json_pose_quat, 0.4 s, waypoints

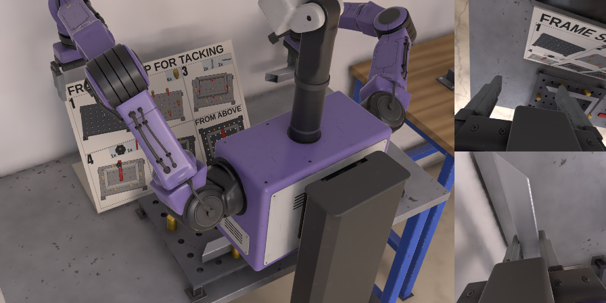R 573 -441 137, 0 0 -100, -100 10 0, 30. L 523 274 374, 0 0 -100, 0 -100 0, 94. Base. Camera -621 678 1226, 60 -44 -66, -56 -83 3
{"right": {"position": [0.573, -0.441, 0.137], "rotation": [0.001, -0.673, 0.740, 0.003], "gripper": 0.030}, "left": {"position": [0.523, 0.274, 0.374], "rotation": [0.000, -1.000, 0.000, 0.002], "gripper": 0.094}, "base": [0.000, 0.000, 0.000]}

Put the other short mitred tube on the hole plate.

{"right": {"position": [0.570, -0.440, 0.140], "rotation": [0.000, -0.678, 0.735, -0.001], "gripper": 0.000}, "left": {"position": [0.518, 0.276, 0.376], "rotation": [0.000, -1.000, 0.000, -0.001]}, "base": [-0.076, -0.002, 0.065]}
